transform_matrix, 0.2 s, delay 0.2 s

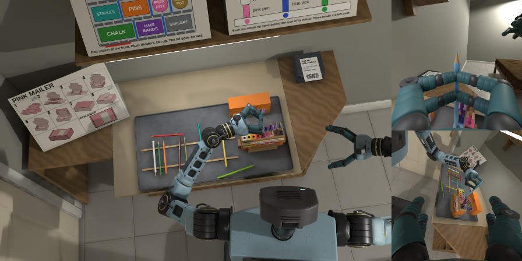R 356 -181 318, 15 88 -45, 87 10 49, 112, tips 19 -66 131, 19 66 131, -19 66 131, -19 -66 131. L 508 48 243, 44 -90 0, -90 -44 0, 0, tips 19 6 108, 19 -7 108, -19 -7 108, -19 7 108. Base. Camera -169 115 1729, 38 12 -92, 6 -99 -10
right matrix: -0.473 0.869 0.147 0.356 0.458 0.100 0.883 -0.181 0.753 0.485 -0.445 0.318; gripper: 0.112; thumb: 0.019 -0.066 0.131; index: 0.019 0.066 0.131; middle: -0.019 0.066 0.131; ring: -0.019 -0.066 0.131
left matrix: -0.001 -0.899 0.438 0.508 -0.001 -0.438 -0.899 0.048 1.000 -0.001 0.000 0.243; gripper: 0.000; thumb: 0.019 0.006 0.108; index: 0.019 -0.007 0.108; middle: -0.019 -0.007 0.108; ring: -0.019 0.007 0.108
base: 0.000 0.000 0.000

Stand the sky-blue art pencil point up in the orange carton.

right matrix: -0.473 0.869 0.147 0.356 0.459 0.100 0.883 -0.181 0.752 0.485 -0.446 0.318
left matrix: 0.000 -0.899 0.438 0.504 -0.001 -0.438 -0.899 0.044 1.000 0.000 -0.001 0.235; thumb: 0.019 0.001 0.104; index: 0.019 0.002 0.101; middle: -0.019 0.000 0.103; ring: -0.019 -0.001 0.103
